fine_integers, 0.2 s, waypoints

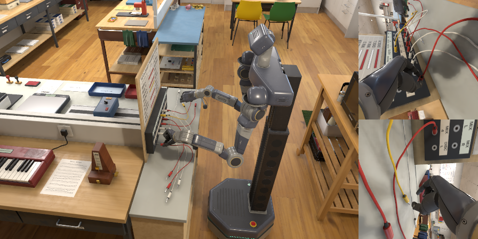R 485 -350 49, 38 -60 -70, 90 42 12, 13, tips 15 27 124, 15 66 126, 6 44 74, -10 40 66, -21 39 59. L 543 188 105, 68 3 -73, -5 100 0, 2, tips 12 -35 124, 16 -58 125, 6 -45 62, -10 -43 56, -22 -41 51. Base. Camera 316 1390 1222, 9 -79 -61, -99 -11 -1
48480,-35011,4867,13309,19846,-4020,1308,1529,2701,12420,1501,6647,12553,591,4371,7410,-953,3998,6610,-2145,3891,5939,54350,18753,10521,-600,23865,214,198,1175,-3458,12438,1602,-5784,12507,623,-4529,6238,-989,-4292,5599,-2186,-4140,5061,0,0,0

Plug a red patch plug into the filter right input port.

48469,-34995,4886,13304,19840,-4027,1265,1515,2702,12420,1495,6637,12544,577,4390,7435,-957,3990,6612,-2129,3886,5913,54593,18745,10442,-597,23857,202,0,1316,-4379,12116,1758,-4931,12231,618,-4535,6237,-1006,-4273,5587,-2149,-4143,5051,-4,-2,-1
